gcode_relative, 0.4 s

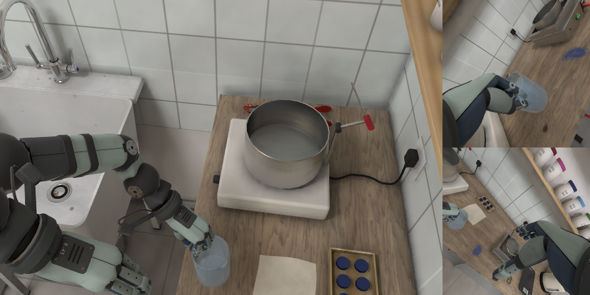R 468 63 433, 0 0 -100, 100 0 0, 81, tips 13 -10 103, 18 89 104, 3 90 105, -11 90 102. L 534 250 146, 13 -5 -99, -93 33 -14, 0, tips 14 -30 105, 22 -42 105, 4 -41 104, -10 -46 103. Camera 650 -110 958, -10 62 -78, 99 15 -1

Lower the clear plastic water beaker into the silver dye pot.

T1 G91 G1 X0.9 Y0.0 Z34.4
T2 G91 G1 X0.7 Y0.1 Z36.0 A0.0 B0.0 C0.0 S0.6
T2 M100 (index) 0.3 1.1 -0.4
T2 M100 (ring) -0.2 1.3 -1.0
